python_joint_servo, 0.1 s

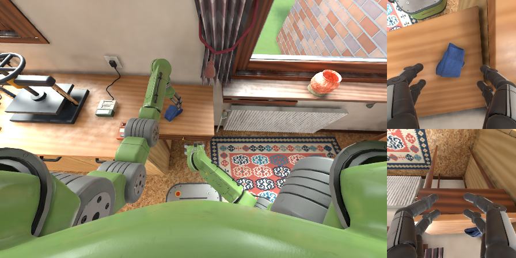R joints -47 -26 17 100 134 78 119, 382 -10 735, 55 5 -84, -3 100 4, 49, tips 18 -33 146, 18 32 147, -18 32 147, -18 -32 147. L joints -7 22 41 36 42 -122 -59, 615 132 861, 0 0 -100, 31 95 0, 110, tips 18 63 147, 18 -63 147, -18 -62 147, -18 63 147. Torso joints 717. Base. Camera 96 -2 1543, 45 -1 -89, -2 -100 0
right.servo_j([-0.820, -0.457, 0.289, 1.744, 2.346, 1.361, 2.071])
right.gripper.move(0.049)
right.move_thumb(0.018, -0.033, 0.146)
right.move_index(0.018, 0.032, 0.147)
right.move_middle(-0.018, 0.032, 0.147)
right.move_ring(-0.018, -0.032, 0.147)
left.servo_j([-0.121, 0.387, 0.713, 0.625, 0.738, -2.133, -1.033])
left.gripper.move(0.110)
left.move_thumb(0.018, 0.063, 0.147)
left.move_index(0.018, -0.063, 0.147)
left.move_middle(-0.018, -0.062, 0.147)
left.move_ring(-0.018, 0.063, 0.147)
torso.move(0.717)
base.move(0.000, 0.000, 0.000)

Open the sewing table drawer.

right.servo_j([-0.920, -0.350, 0.247, 1.621, 2.233, 1.351, 2.256])
left.servo_j([-0.126, 0.418, 0.679, 0.622, 0.734, -2.127, -1.145])
left.gripper.move(0.111)
left.move_index(0.018, -0.064, 0.147)
left.move_middle(-0.018, -0.063, 0.147)
left.move_ring(-0.018, 0.064, 0.147)
